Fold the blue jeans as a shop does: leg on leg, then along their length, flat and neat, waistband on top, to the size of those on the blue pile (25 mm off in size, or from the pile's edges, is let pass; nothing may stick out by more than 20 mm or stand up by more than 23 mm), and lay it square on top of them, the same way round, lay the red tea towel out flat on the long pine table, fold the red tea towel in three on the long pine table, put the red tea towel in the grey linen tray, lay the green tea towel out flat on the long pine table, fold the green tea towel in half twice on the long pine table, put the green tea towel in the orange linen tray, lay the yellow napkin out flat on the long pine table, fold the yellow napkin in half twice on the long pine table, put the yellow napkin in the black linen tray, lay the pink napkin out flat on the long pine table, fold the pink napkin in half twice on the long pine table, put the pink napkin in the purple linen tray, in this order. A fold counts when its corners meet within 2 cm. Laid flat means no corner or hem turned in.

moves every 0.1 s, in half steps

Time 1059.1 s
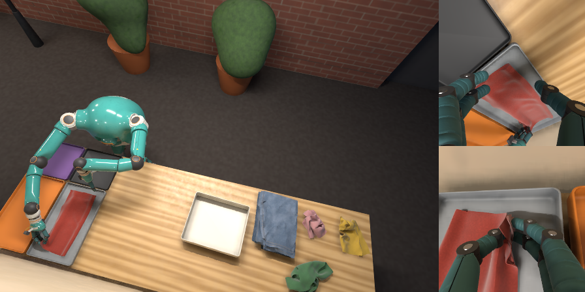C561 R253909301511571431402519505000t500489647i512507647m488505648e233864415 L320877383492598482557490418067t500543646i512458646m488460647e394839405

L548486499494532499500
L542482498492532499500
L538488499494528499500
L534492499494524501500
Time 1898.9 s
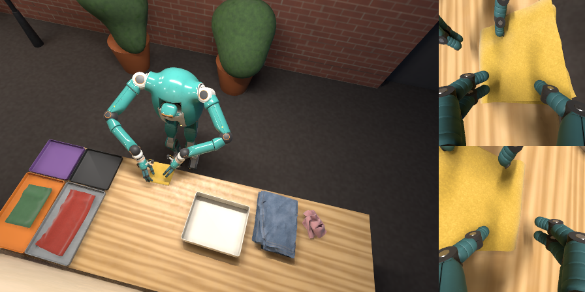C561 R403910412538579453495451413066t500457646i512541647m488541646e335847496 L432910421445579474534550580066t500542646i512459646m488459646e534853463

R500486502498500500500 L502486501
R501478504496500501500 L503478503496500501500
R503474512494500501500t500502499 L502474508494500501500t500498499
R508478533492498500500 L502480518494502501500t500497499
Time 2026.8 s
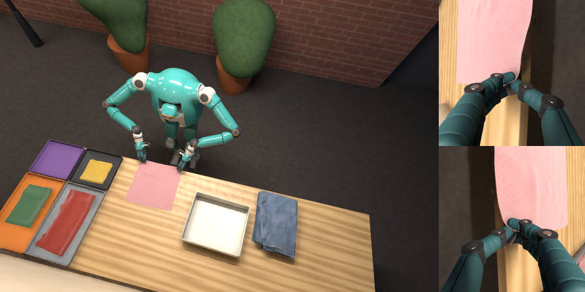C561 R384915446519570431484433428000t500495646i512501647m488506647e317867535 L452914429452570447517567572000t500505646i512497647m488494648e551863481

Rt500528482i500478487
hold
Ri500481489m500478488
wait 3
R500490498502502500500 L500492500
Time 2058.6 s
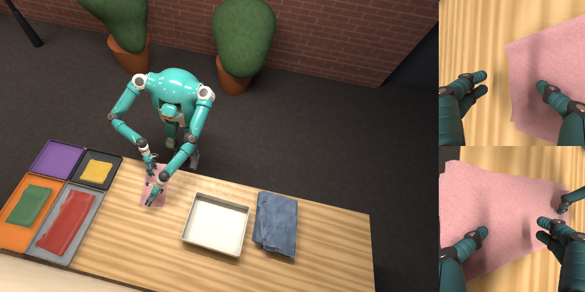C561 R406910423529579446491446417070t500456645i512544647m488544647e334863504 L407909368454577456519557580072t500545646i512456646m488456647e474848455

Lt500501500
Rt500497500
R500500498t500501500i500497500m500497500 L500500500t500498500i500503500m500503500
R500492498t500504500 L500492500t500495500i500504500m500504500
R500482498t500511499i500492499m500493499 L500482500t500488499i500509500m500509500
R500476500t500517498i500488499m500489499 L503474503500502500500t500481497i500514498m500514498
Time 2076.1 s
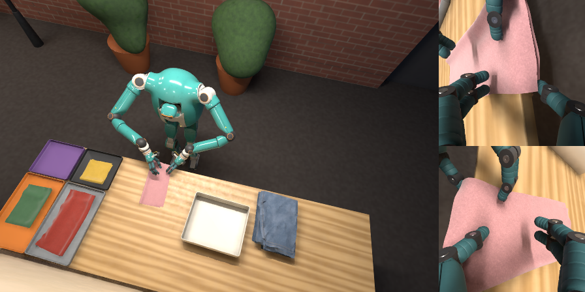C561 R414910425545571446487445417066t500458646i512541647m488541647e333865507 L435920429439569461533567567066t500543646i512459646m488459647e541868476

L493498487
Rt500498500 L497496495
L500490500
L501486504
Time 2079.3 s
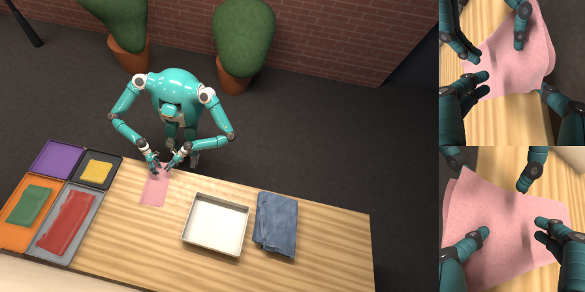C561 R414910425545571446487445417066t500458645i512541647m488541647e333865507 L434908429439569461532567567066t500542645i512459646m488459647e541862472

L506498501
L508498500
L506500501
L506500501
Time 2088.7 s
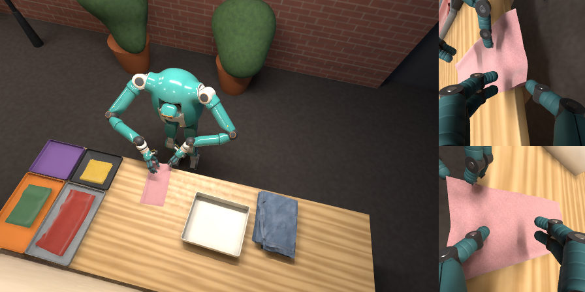C561 R411904426545572447489445417066t500458646i512541647m488541647e330861507 L437911440439569461532567567040t500529645i512472646m488472646e545866478

L518494514
hold
L504500501
L500500500
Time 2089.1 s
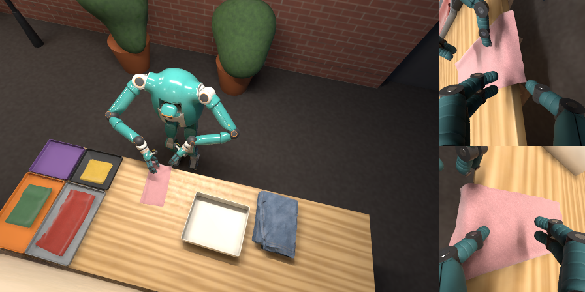C561 R411904426544572447489445417066t500458646i512541647m488541647e330861507 L439910442439569461532567567040t500529645i512472646m488472646e548865480

hold
hold
hold
R502498491
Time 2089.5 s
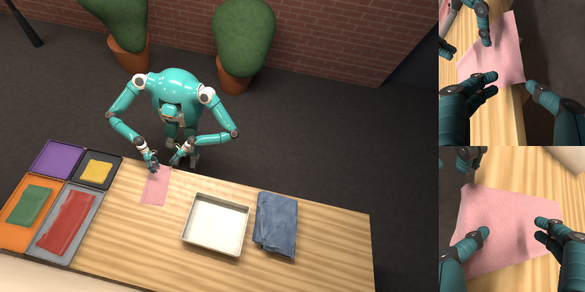C561 R411904425544572447489445417066t500458646i512541647m488541647e330861507 L439910442439569461532567567040t500529645i512472646m488472646e548865480

R506498480502500501500
R509498467
R512496456500498502500
R511498444502498501500
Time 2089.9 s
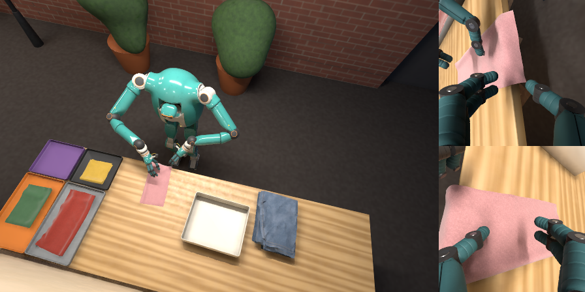C561 R413904417544573448490446416066t500458646i512541647m488541647e334860502 L439910442439569461532567567040t500529645i512472646m488472646e548865480

R511498436502498501500
R513500433503498503500
R513500433503498503500
R512502431503498503500
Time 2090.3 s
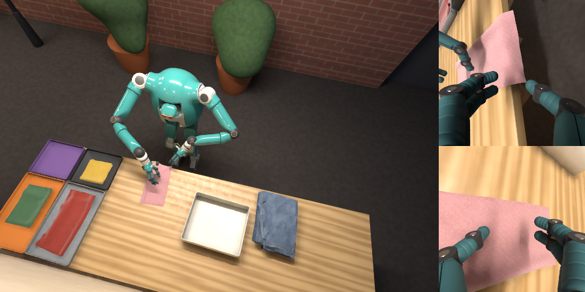C561 R416904403544575451492449415066t500458646i512541647m488541647e344855492 L439910442439569461532567567040t500529645i512472646m488472646e548865480

R512506429503498503500
R512508429501498504500
R508510432500498502500
R504512441500498502500
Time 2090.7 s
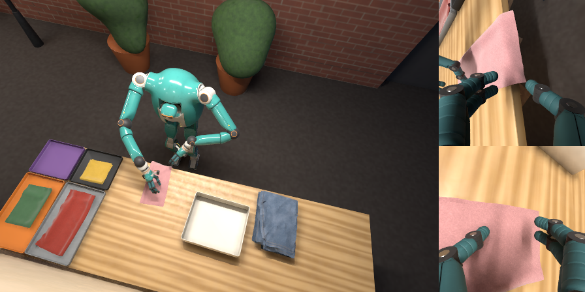C561 R418906388543577453495450414066t500458646i512541647m488541647e359852484 L439910442439569461532567567040t500529645i512472646m488472646e548865480

R501514454
R499516469500500502500
R496518484
hold
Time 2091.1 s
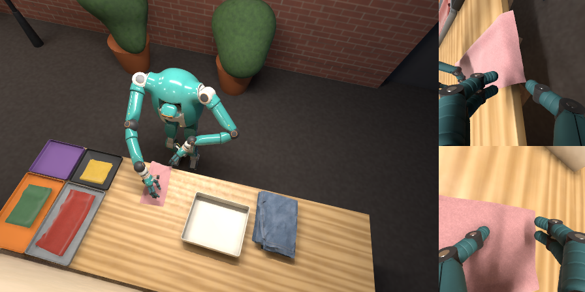C561 R418909382543577454496450413066t500458646i512541647m488541647e372850480 L439910442439569461532567567040t500529645i512472646m488472646e548865480

R498504499
hold
hold
hold
R500502500
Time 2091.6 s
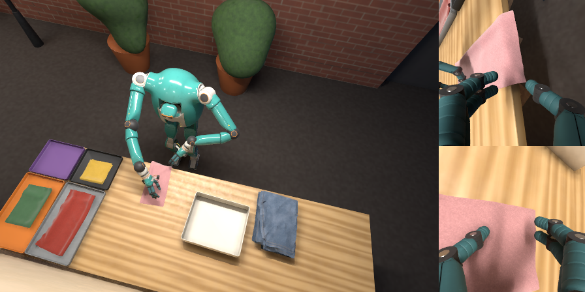C561 R418909382543577453496450413066t500458646i512541647m488541647e372850480 L439910442439569461532567567040t500529645i512472646m488472646e548865480

hold
R500504500
R500504500
hold
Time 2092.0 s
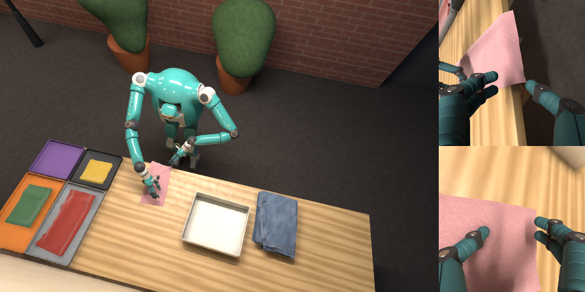C561 R418910382543577453496450413066t500458646i512541647m488541647e372850480 L439910442439569461532567567040t500529645i512472646m488472646e548865480

R500502500
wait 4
R500502500
R500504500
R500504500
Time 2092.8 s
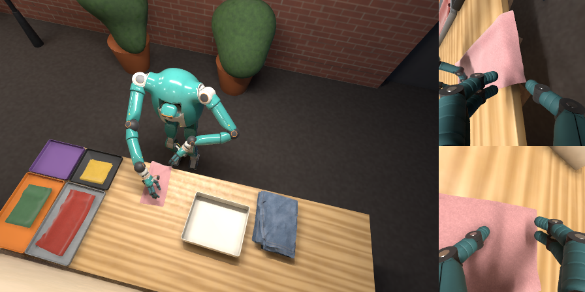C561 R418910382543577453496450413065t500458645i512541647m488541647e373850480 L439910442439569461532567567040t500529645i512472646m488472646e548865480

hold
Rt500499500
hold
Rt500498500
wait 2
R498504499
R498502499498502500500t500498501
R493502498
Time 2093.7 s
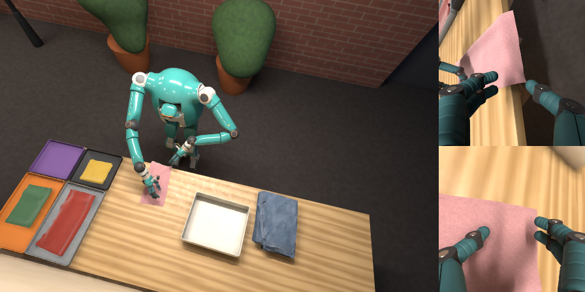C561 R418910382543577453495450413065t500458645i512541647m488541647e373850480 L439910442439569461532567567040t500529645i512472646m488472646e548865480

R491504496500504500500t500498501
R488504495500504500500t500498500
R490504494498504500500
R488504495
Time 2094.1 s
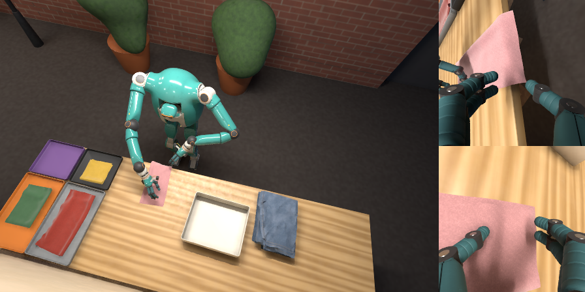C561 R416910381542577452493450414066t500458646i512541647m488541647e372850480 L439910442439569461532567567040t500529645i512472646m488472646e548865480

R488504495500504502500t500498500
R488502493
R490502494498504500500
R488504495498504500500
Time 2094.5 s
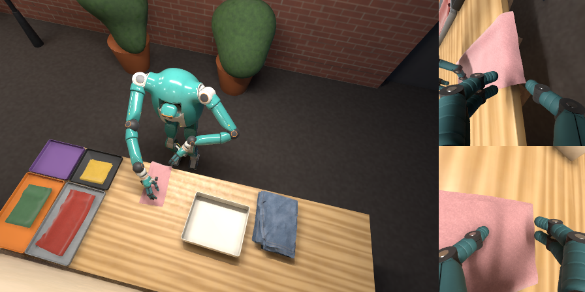C561 R414910380540577451490450414067t500457646i512541647m488541647e372850480 L439910442439569461532567567040t500529645i512472646m488472646e548865480

R489504496
R491504496500502500500t500499500
hold
R495502497
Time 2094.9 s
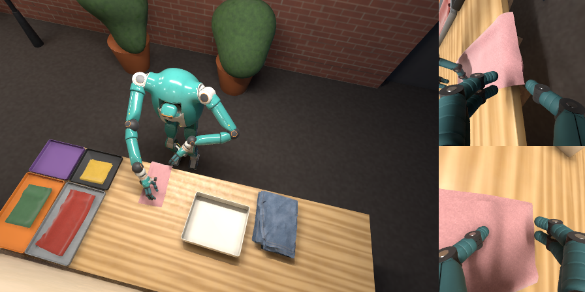C561 R413910380540577450489450414067t500457645i512541647m488541647e373850480 L439910442439569461532567567040t500529645i512472646m488472646e548865480

hold
hold
Rt500500501
hold
R498496500 Lt500509500i500491500m500491500
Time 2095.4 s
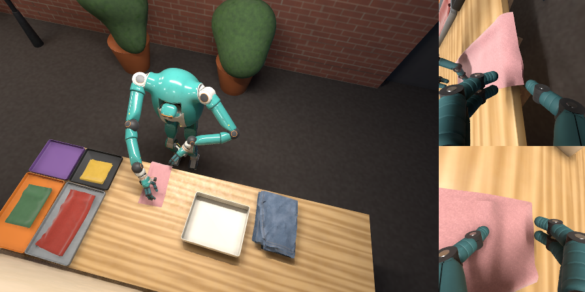C561 R412910380540577450489450414066t500457646i512541647m488541647e373849480 L439910442439569461532567567040t500529645i512472646m488472646e548865480

R499486502499502502500 L500502498t500513500i500487500m500487500
R500478508t500500499 L497502497
R497476515498500500500t500501499 L493500498
R493480532496498501500 L493498498
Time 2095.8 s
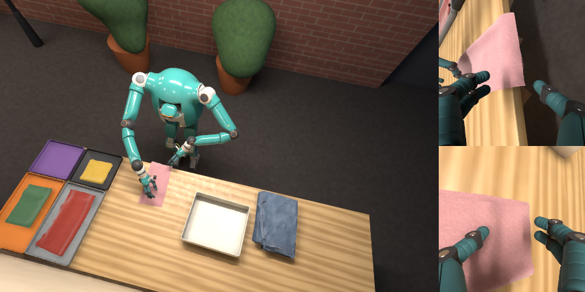C561 R412906382538577449489449415066t500458646i512541647m488541647e366849481 L438910441439569461532567567064t500541645i512460646m488460646e547865479

R490484554496498501500 L493498496
R488488571496498501500 L491498496
R486492579494498501500 L491500498
R487496581494496501500 L493500498
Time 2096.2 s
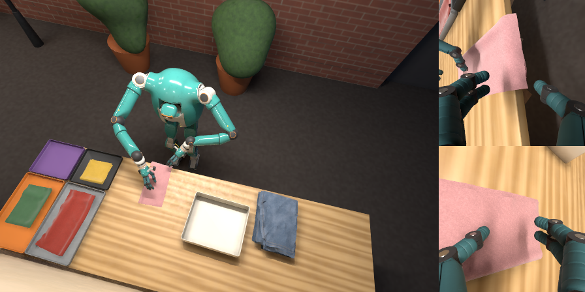C561 R409903397537575446491445417066t500458645i512541647m488541647e346851489 L436910440439569461533567567065t500542645i512460646m488459646e546865478

R488496579496496501500 L493500498
R488496577497496503500 L492500500
R488494577495496503500e448512549 L494502501
R488494577494498501500 L496502499
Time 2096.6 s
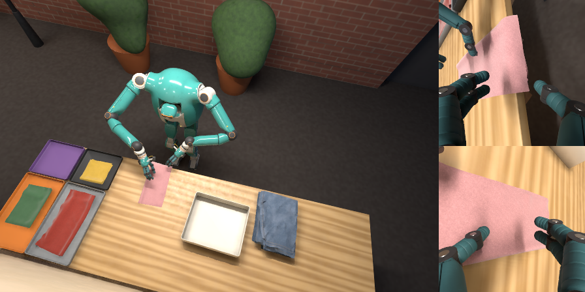C561 R406902414537574443494441419066t500458645i512541647m488541647e333853499 L435910440439569461532567567065t500542645i512460646m488459646e544866477

R485496576494498501500 L494502499
R487500573495496503500 L492504500
R492502572495496503500 L492504500
R499504572493496504500 L492504502
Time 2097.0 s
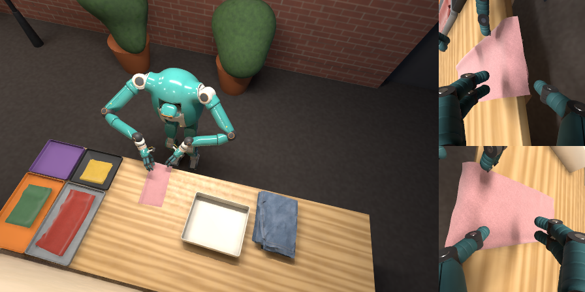C561 R403902430537571441497437422066t500458645i512541647m488541647e324855510 L433911440439569461532567567065t500542645i512460646m488459646e543867477

R501508574491496504500 L492506502
R502514569491496504500 L492508500
R503522555 L492508500
R503526538 L492506500
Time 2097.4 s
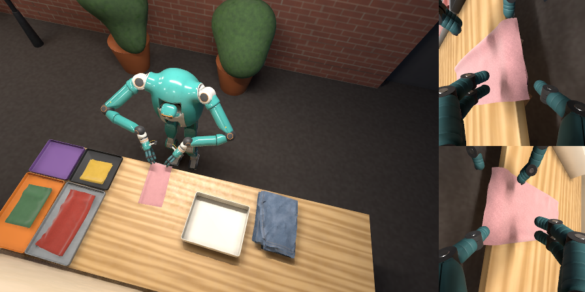C561 R404905444536569438500433426066t500458645i512541647m488541647e320860520 L431912440439569461533567567065t500542645i512460646m488459646e541869477

R502528524500500500500
R502522516 L498502499
R499512506
R500504502
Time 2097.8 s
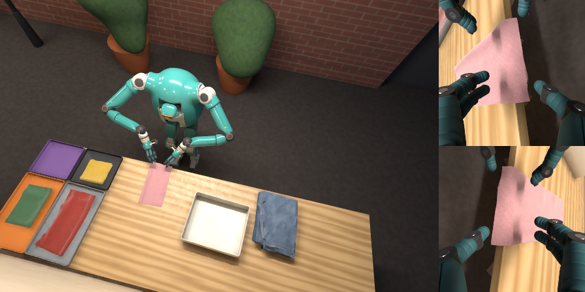C561 R404909446537569438500433426066t500458645i512541647m488541647e320863523 L431912440439569461532567567065t500542645i512460646m488459646e540869477

hold
hold
R498516490t500494500i500506500m500505500 L495506495t500506500i500494500m500494500
R496532482 L491512490
R495542481 L492520485
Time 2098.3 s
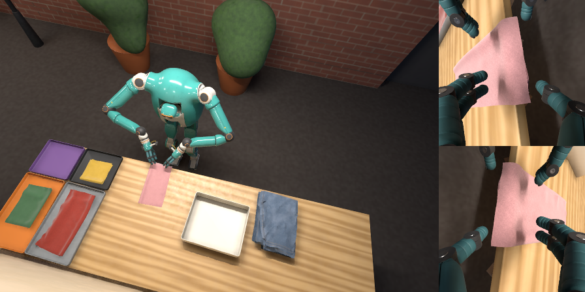C561 R403912445536569438500433426073t500454645i512544647m488544647e321864523 L430914439439569461533567567073t500546645i512456646m488456647e539870476

R495542481 L496526482
R495536479 L497526480
R494524477 L497522478
R494514475 L494514475
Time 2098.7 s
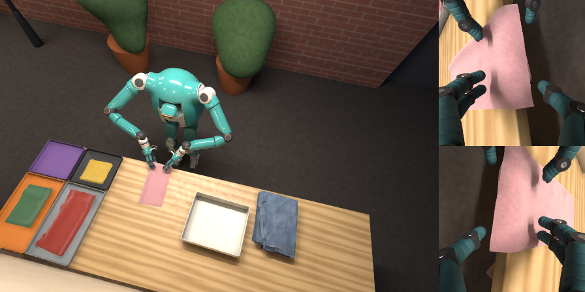C561 R402920440536569438500433426076t500452645i512546647m488546647e323866522 L429919435439569461533567567077t500547645i512454646m488454646e537871476

R496508474 L493506473
R496502476 L494500475
R495498479 L495500479
R497492486 L496496484
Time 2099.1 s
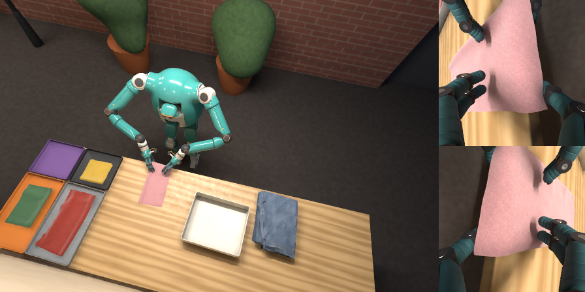C561 R401921435537569438500433426076t500452645i512546647m488546647e324865518 L428920429439569461532567567077t500547645i512454646m488454646e535869473

R499490494 L499492494
R500488502t500501500 L500488502
R501484506 L501484506t500499500
R502482508 L502484508t500498500
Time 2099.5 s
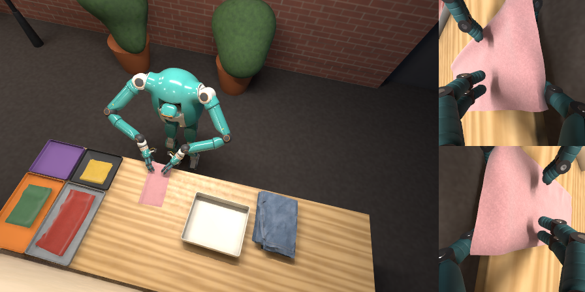C561 R402918435537569438500433426079t500450645i512546647m488546647e323864518 L428917429439569461532567567078t500549645i512454646m488454646e535868473

R499482506t500503500 L500484508
R499484506t500503500 L502484508
R501484506t500501500 L502482508
R503484503 L501482504
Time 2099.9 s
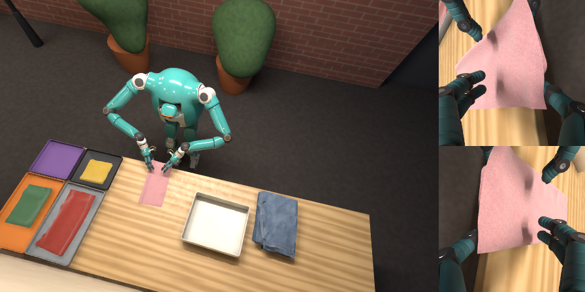C561 R402914436537569438500433426076t500453645i512546647m488546647e322862518 L428914431439569461532567567076t500547645i512454646m488454646e536867472

R500484502 L500486500e502500500
R500490500 L500492500
hold
hold
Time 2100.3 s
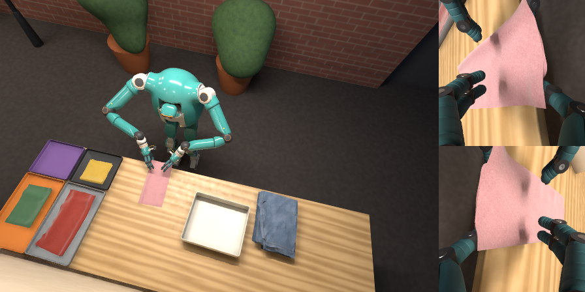C561 R402912436536569438500433426076t500453645i512546647m488546647e322861518 L428912431439569461532567567076t500547645i512454646m488454646e536867472

R500500500
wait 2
L500498500
L500496502
L501494504
L501496506
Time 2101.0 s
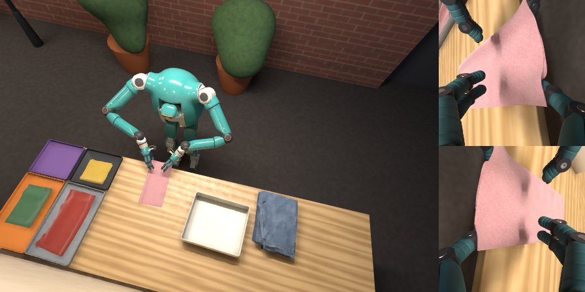C561 R402912436537569438500433426076t500453645i512546647m488546647e322861518 L428911432439569461532567567076t500547645i512454646m488454646e536867472

L502498508
L501498506
L501500504
L501502504
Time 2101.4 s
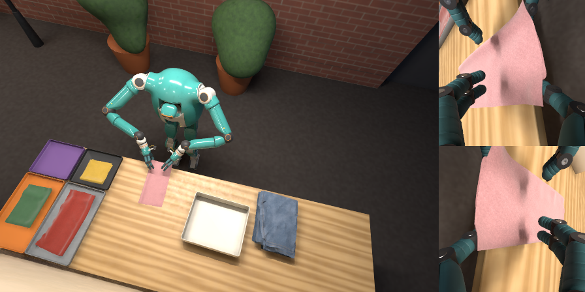C561 R402912436537569438500433426076t500453645i512546647m488546647e322861518 L428911433439569461532567567076t500547645i512454646m488454646e537867473

hold
hold
hold
L500496500
L500492500
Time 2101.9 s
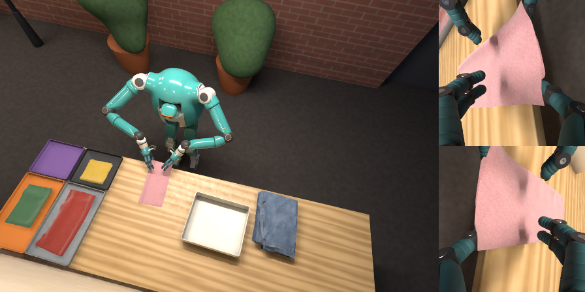C561 R402912436537569438500433426076t500453645i512546647m488546647e322861518 L429911433439569461533567567076t500547645i512454646m488454646e537867473

L500490500
L502488500
L500488498
L500490498
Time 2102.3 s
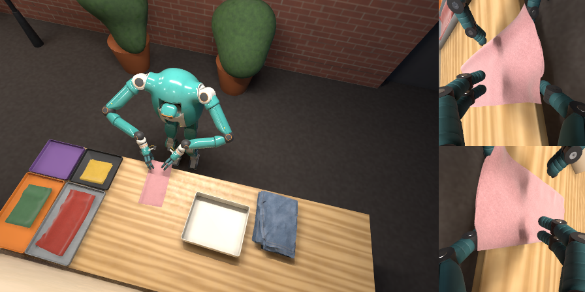C561 R402912436537569438500433426076t500453645i512546647m488546647e322861518 L429908433439569461532567567076t500547645i512454646m488454646e537866472

L500494498
L500496498
hold
hold
